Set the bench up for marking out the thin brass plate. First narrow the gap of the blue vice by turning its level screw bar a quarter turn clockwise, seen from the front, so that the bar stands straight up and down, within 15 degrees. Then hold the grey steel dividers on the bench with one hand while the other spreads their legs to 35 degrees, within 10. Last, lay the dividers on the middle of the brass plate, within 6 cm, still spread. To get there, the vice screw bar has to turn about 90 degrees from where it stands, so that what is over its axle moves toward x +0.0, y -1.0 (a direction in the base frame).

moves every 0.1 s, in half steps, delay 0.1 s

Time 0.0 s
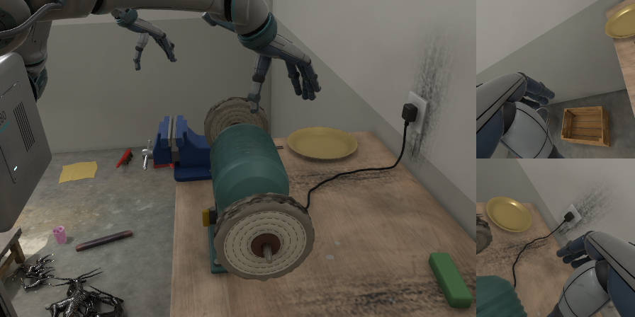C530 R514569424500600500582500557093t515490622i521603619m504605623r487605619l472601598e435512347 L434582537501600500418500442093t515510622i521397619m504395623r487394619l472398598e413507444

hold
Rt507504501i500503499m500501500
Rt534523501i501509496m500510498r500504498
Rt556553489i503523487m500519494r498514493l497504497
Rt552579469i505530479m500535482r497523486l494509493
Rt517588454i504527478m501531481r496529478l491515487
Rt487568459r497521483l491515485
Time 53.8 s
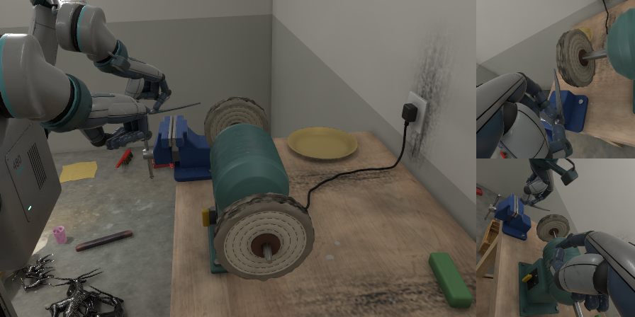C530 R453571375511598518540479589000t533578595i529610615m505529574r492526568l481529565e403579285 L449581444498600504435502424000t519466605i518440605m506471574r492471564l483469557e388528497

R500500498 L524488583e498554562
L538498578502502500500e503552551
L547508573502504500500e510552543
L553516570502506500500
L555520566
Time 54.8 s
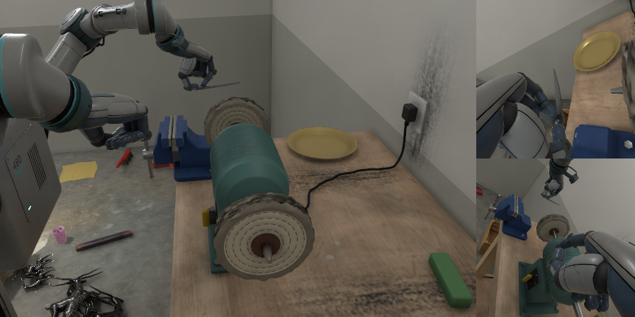C530 R453571375511598517540479589000t533578595i529610615m505529574r492526568l481529565e403579285 L472584484498600505430502429000t519466605i518440605m506471574r492471564l483469557e392555521

L574530538502508498500
L577534530500508498500
L578536524500508498500e539516492
L580536522500508498500e541516490
L580536520500510498500e544514486
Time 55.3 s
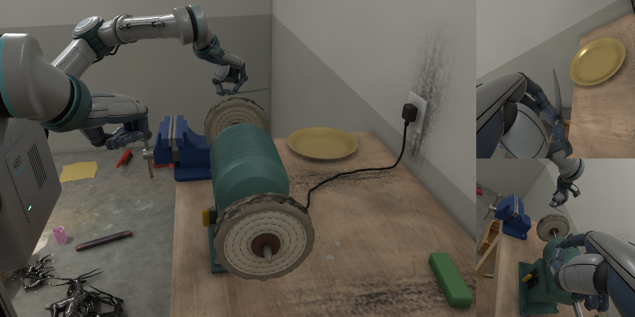C530 R453571375511598517540479589000t533578595i529610615m505529574r492526568l481529565e403579285 L492593495498600505425502434000t519466605i518440605m506471574r492471564l483469557e400560520

L582534521500510496500e544514484
L578534520500508496500
L578534520500508496500
L578534520500508498500
L580536520500508498500
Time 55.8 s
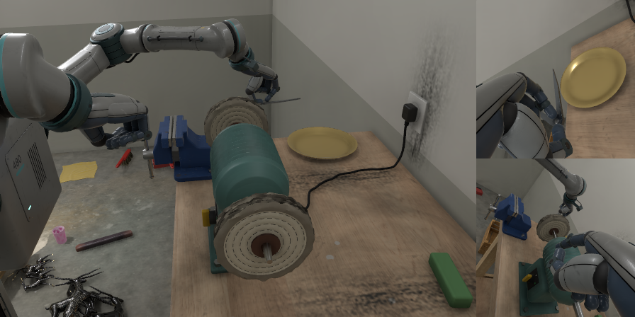C530 R453571375511598517540479589000t533578595i529610615m505529574r492526568l481529565e403579285 L513603501498600506421502439000t519466604i518440605m506471574r492471564l483469557e412563515

L579540518500508496500e551526469
L579546516498510498500e554534463
L571554509498508498500
L566560503500506498500
L560560500500506498500
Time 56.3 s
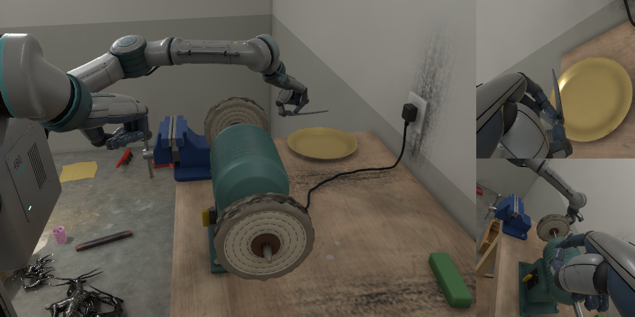C530 R453571375511598517540480589000t533578595i529610615m505529574r492526568l481529565e403579285 L533615507498600505416501445000t519466604i518440605m506471574r492471564l483469557e427570505

L557560498500506500500
L549548497500504500500
L537536496500504498500
L521518496
L509506495
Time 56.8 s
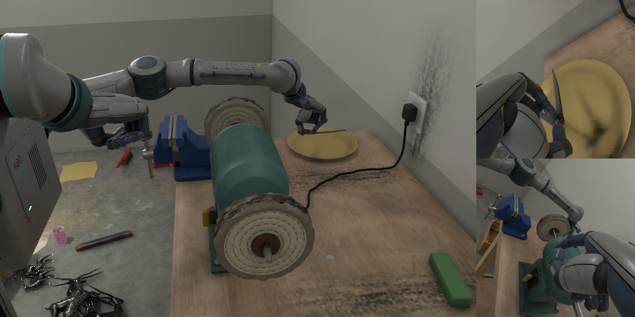C530 R453571375511598517540480589000t533578595i529610615m505529574r492526568l481529565e403579285 L546630508496600505414499449000t519466604i518440605m506471574r492471564l483469557e439580491

hold
hold
hold
hold
hold
L500498498
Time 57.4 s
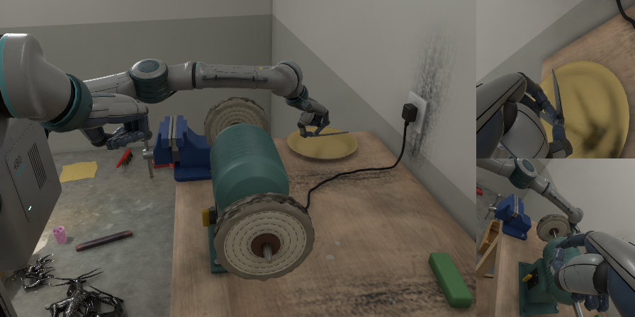C530 R453571375511598517540479589000t533578595i529610615m505529574r492526568l481529565e403579285 L547631507498600505414500449000t519466604i518440605m506471574r492471564l483469557e440580490

hold
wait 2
L502516498
L505532494
L505540494
L504538498
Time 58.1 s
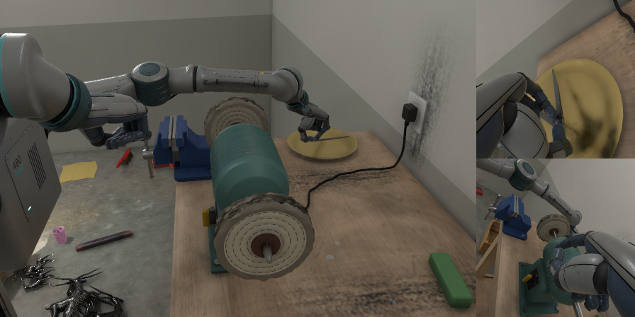C530 R453571375511598517540479589000t533578595i529610615m505529574r492526568l481529565e403579285 L548635506498600505414500449000t519466604i518440605m506471574r492471564l483469557e440582489

L502530500
L500522500
L500510500
hold
hold
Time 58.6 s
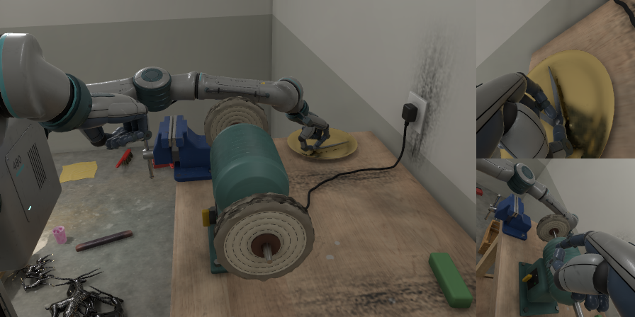C530 R453571375511598517540479589000t533578595i529610615m505529574r492526568l481529565e403579285 L548641506498600505414501449000t519467605i519441604m506471574r492471564l483469557e441585487

L500500500
hold
hold
L500502502
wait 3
Lt500497497i501505497r500500499
Lt501500500i500500501r500500501l501500500
Lt500502500i500498500r499500500l499500500
Lt500505501i499496500r500500499l499500500
